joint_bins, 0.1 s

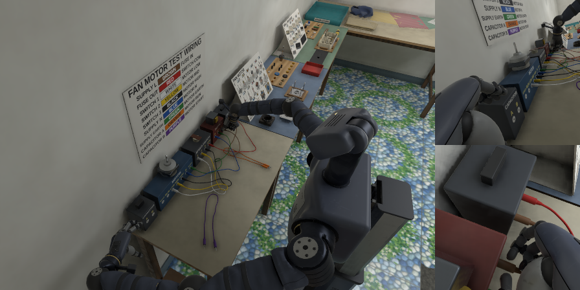R joints 71 60 -96 56 -105 51 -64, 603 -577 42, 42 32 -85, -13 -91 -41, 10, tips 16 29 107, 18 63 109, 6 44 64, -10 42 57, -22 41 52. L joints 64 31 -55 28 132 -85 -75, 638 239 152, -16 -58 -80, -44 76 -47, 96, tips 15 12 123, 21 -106 124, 4 -106 125, -13 -107 122, -28 -104 102. Torso joints 735. Camera 188 613 1166, 25 -67 -70, -93 -36 1

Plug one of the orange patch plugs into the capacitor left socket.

128 128 128 128 128 128 128 27 128 128 128 128 127 128 128 128 129 128 128 130 128 128 128 128 128 128 128 128 128 128 255 128 128 128 128 128 128 128 128 128 128 128 128 128 128 128 128
